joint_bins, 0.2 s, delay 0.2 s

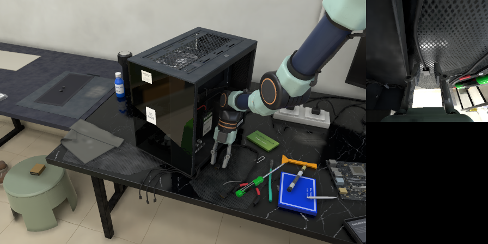R joints -66 20 41 15 -76 -141, 89 338 20, -33 -12 -94, 36 -93 -1, 32. Torso joints 477. Base. Camera -587 -169 789, 57 59 -58, 73 -69 1

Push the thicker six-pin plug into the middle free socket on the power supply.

128 129 127 129 128 127 39 128 128 128 128
